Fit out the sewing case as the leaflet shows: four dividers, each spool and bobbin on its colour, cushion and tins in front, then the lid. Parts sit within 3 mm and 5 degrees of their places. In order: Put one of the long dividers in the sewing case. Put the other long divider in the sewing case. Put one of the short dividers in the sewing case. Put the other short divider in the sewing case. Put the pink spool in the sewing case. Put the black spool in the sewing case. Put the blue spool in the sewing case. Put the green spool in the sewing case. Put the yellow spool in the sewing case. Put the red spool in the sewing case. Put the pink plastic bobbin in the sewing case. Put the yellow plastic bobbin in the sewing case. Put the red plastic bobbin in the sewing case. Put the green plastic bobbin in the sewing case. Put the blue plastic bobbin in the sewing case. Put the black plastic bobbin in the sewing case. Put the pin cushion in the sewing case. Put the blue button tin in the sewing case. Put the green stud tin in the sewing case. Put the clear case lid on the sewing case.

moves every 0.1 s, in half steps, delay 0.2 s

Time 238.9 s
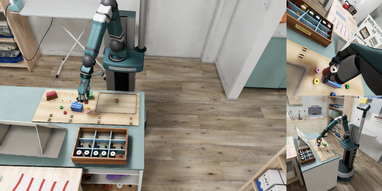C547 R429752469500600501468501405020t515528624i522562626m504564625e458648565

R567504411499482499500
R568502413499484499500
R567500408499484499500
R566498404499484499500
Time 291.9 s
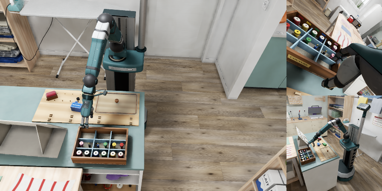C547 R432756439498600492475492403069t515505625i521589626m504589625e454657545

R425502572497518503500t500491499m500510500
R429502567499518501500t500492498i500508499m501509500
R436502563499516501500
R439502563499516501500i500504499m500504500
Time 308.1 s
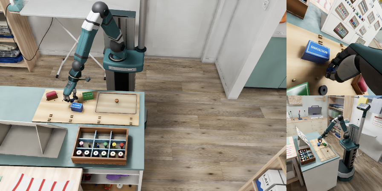C547 R398768487500600500442500419011t516529625i521555625m504557626e447651562

R524460465500492500500
R534480446501488499500
R541494431500484500500
R551500418500482500500
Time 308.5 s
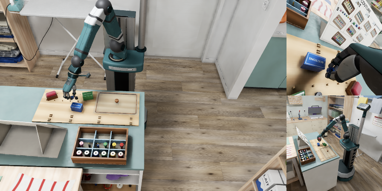C547 R403759481500600500447500415011t516529625i521555625m504557626e451649564

R559500411500480500500
R561498411500480500500
R561498411500482500500
R561500411499482499500
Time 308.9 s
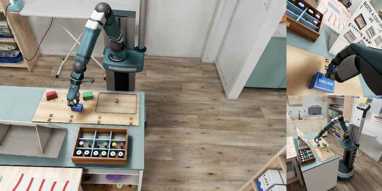C547 R413759464500600501459501409011t516529625i521555625m504557626e451653555

R564502411497484500500
R564502411497484500500
R564500411499484499500
R563500413500484500500
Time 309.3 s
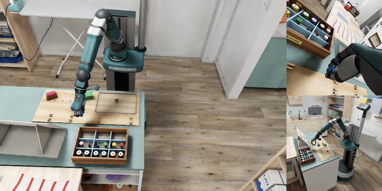C547 R425759446500600500470500404011t516529625i521555625m504557626e452658545

R561502414500486500500
R559502411497486500500
R559500408497488500500
R553498414499490499500
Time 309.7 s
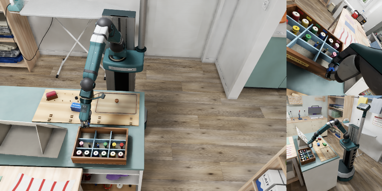C547 R438759427500600501481501402011t516529625i521555625m504557626e455666533

R549500424499490499500
R543502435497492500500t499512497m500494498
R536504448497494500500
R527516465500496500500
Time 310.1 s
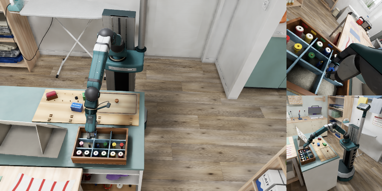C547 R447759411500600501488501401011t516530625i521555625m504557626e458676523

R517528480500496500500
R509526494
R503516500
R501508501
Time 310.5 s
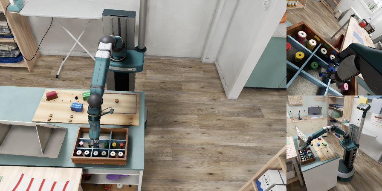C547 R451764406500600501490501400011t515530625i521555625m504557626e459681518

hold
hold
hold
R499500501
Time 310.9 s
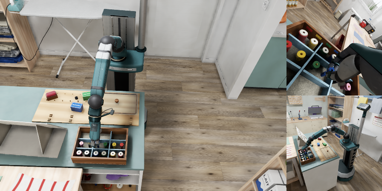C547 R452765407500600500490500400011t515530625i521555625m504557626e459682518

R499502501
R499506501
R500506500t500511497m501493496
R500508500
R500506500
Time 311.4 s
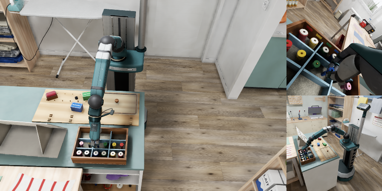C547 R451766407500600500490500400011t515530625i521555625m504557626e459682518

R501508501m500494498
R501506501
R500504500
Rm500493496
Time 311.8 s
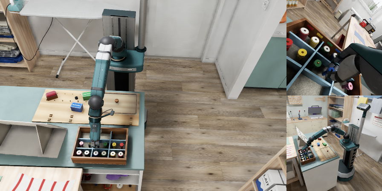C547 R452767407500600500490500400011t515530625i521555625m504557626e459682518

hold
hold
R500504500
R500508500
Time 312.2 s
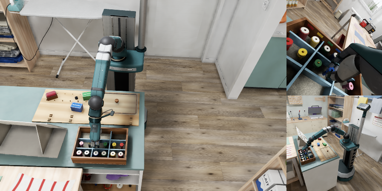C547 R452767407500600500490500400011t515530625i521555625m503556625e459682518

R500510500
R500510500
hold
hold
